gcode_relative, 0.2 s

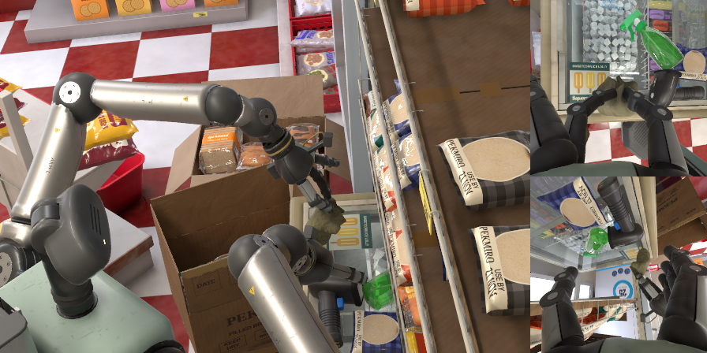R 413 -217 1007, 57 23 -79, -38 92 0, 122, tips 0 -71 145, 23 69 147, 0 69 147, -23 69 147. L 599 -63 966, 27 -46 -85, -79 -61 8, 4, tips 0 13 146, 23 -105 127, 0 -8 144, -23 -104 128. Camera -379 -1018 2109, 52 60 -61, 69 -71 -11

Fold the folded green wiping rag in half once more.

T1 G91 G1 X0.0 Y0.0 Z0.0 A0.0 B0.0 C0.0 S121.8
T2 G91 G1 X-1.6 Y0.3 Z12.3 A0.8 B-0.3 C-7.3 S0.0
